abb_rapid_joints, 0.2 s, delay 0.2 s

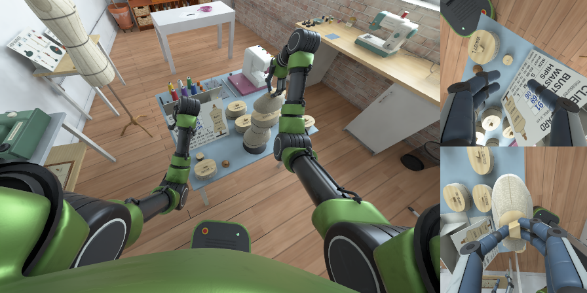R joints -1 52 83 18 -102 157, 718 -186 457, -6 -4 -100, -84 -53 7, 12, tips 0 -13 144, 12 15 146, -12 15 146. L joints -7 18 110 -36 -104 -134, 567 224 292, 1 0 -100, 57 82 0, 45, tips 0 32 145, 12 -30 147, -12 -30 146. Torso joints 675. Base. Camera 105 6 926, 52 5 -85, 9 -100 0
T_ROB_R: MoveAbsJ [-0.6,51.5,83.1,18.4,-102.2,157.5], vmax, fine, tool0;
T_ROB_R: g_MoveTo 11.5;
T_ROB_R: Set_thumb [0.0,-13.2,144.0];
T_ROB_R: Set_index [11.5,15.5,146.2];
T_ROB_R: Set_middle [-11.5,15.5,146.1];
T_ROB_L: MoveAbsJ [-7.0,18.2,110.4,-35.7,-103.6,-134.3], vmax, fine, tool0;
T_ROB_L: g_MoveTo 45.0;
T_ROB_L: Set_thumb [0.0,31.7,145.4];
T_ROB_L: Set_index [11.5,-30.3,146.6];
T_ROB_L: Set_middle [-11.5,-30.5,146.5];
Set_torso [675.3];
Set_base [0.0,0.0,0.0];

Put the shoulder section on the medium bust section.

T_ROB_R: MoveAbsJ [-0.6,49.7,83.4,18.3,-100.7,156.9], vmax, fine, tool0;
T_ROB_R: g_MoveTo 0.4;
T_ROB_R: Set_thumb [0.0,11.1,131.9];
T_ROB_R: Set_index [11.5,-7.4,135.3];
T_ROB_R: Set_middle [-11.5,-7.3,135.2];
T_ROB_L: g_MoveTo 45.2;
T_ROB_L: Set_thumb [0.0,32.3,145.4];
T_ROB_L: Set_index [11.5,-30.4,146.5];
T_ROB_L: Set_middle [-11.5,-30.6,146.4];
Set_base [0.1,-0.2,0.0];
